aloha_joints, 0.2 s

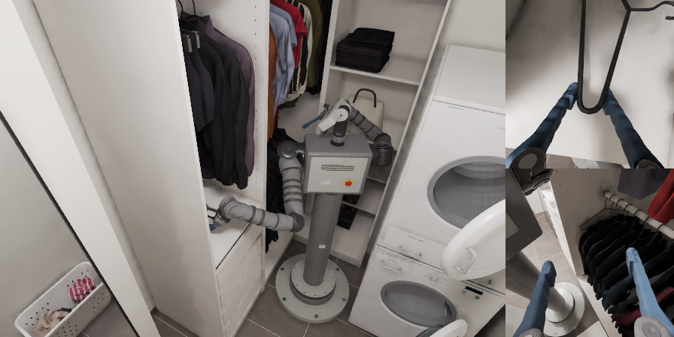R joints 65 23 -50 109 -92 95 -77, 354 79 1142, -47 73 -50, 79 60 13, 124. L joints -61 -9 119 107 -129 114 -51, -258 614 992, 34 43 -84, 93 -30 22, 38. Camera -1323 350 2230, 77 4 -63, 4 -100 -1
[-1.069, -0.152, 2.069, 1.868, -2.250, 1.988, -0.890, 0.31, 1.130, 0.400, -0.868, 1.907, -1.600, 1.657, -1.349, 1.00]

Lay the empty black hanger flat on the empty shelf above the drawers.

[-1.097, -0.141, 1.997, 1.913, -2.383, 1.979, -0.995, 0.23, 1.130, 0.400, -0.867, 1.908, -1.600, 1.657, -1.349, 1.00]
